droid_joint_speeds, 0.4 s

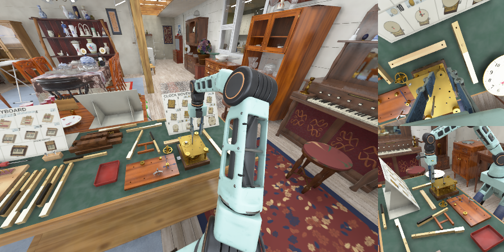R joints 40 37 35 81 -22 70 -173, 560 -169 121, -1 -1 -100, -16 -99 1, 39. Torso joints 230. Base. Camera 2 103 603, 76 -30 -58, -37 -93 0

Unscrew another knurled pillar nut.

[-0.08, -0.03, -0.14, -0.01, 0.10, -0.01, 0.57, 0.72, 0.000, 0.000, 0.000, 0.000]
